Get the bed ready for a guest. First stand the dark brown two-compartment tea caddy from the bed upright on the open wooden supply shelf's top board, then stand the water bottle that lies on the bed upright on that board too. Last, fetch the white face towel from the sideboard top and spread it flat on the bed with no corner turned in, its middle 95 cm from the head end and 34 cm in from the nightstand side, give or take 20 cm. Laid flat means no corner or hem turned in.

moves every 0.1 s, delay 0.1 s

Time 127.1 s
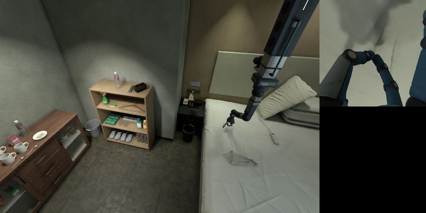C537 R751868631500600500461500592000t500494645i603500638m502507646r397500638e753777571

hold
Rt500500501
Rt500501501m500498500
Rt500502501m500498500
R500499500t500498500m500504500
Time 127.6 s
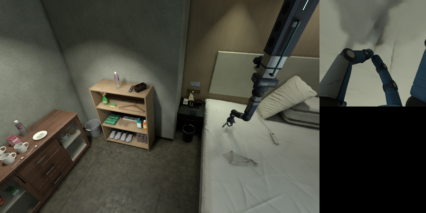C537 R751868631500600500461500592000t500491646i614500629m500507647r386500629e753777571

R500493497500499500500t500494500m500507500
R500484494500498500500t500491500m500510500
R499474489500497500500t500490500m500512500
R499467486500496500500t500489500m500512500
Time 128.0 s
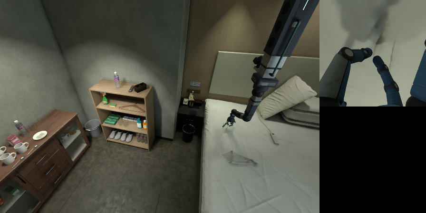C537 R751863630500600500460500592013t500485647i614500629m500514647r386500629e754776565

R500468485500496500500t500489500m500512500
R500472487499497500500t500492500m500509500
R499474488499497500500
R499472486500497500500
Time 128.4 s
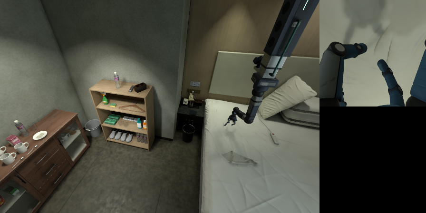C537 R750849624500600500455500589038t500473646i614500629m500527647r386500629e754775557

R500467481500496500500
R501468481
R501476486499497500500
R500485491
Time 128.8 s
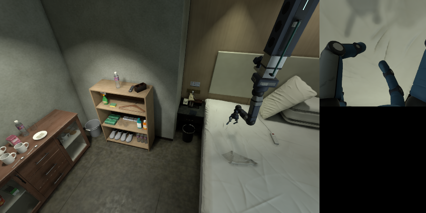C537 R750836616500600500451500587040t500472646i614500629m500528647r386500629e755774549

hold
hold
hold
hold
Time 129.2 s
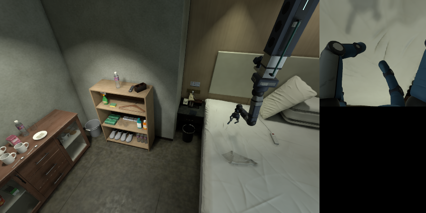C537 R750833615500600500450500586040t500472646i614500629m500528647r386500629e755773548

B498500500
B492500500
R500500499 B484501500
B475501500
